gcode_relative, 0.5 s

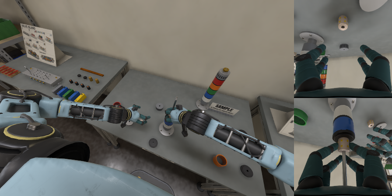R 462 43 192, 49 46 -74, -66 75 2, 20, tips 18 -16 130, 19 20 130, -19 6 131, -19 -6 131. L 434 206 105, 61 -29 -73, 43 90 0, 81, tips 18 48 131, 19 -48 131, -19 -48 131, -19 48 131. Base. Camera 123 32 707, 57 26 -78, 41 -91 0

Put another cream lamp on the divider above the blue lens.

T1 G91 G1 X0.0 Y0.0 Z0.0 A0.0 B0.0 C0.0 S76.4
T1 M100 (thumb) 0.0 -35.6 1.9
T1 M100 (index) 0.0 38.1 2.8
T1 M100 (middle) 0.0 46.2 3.0
T1 M100 (ring) 0.0 -46.1 3.0
T2 G91 G1 X0.0 Y0.0 Z0.0 A0.0 B0.0 C0.0 S80.0
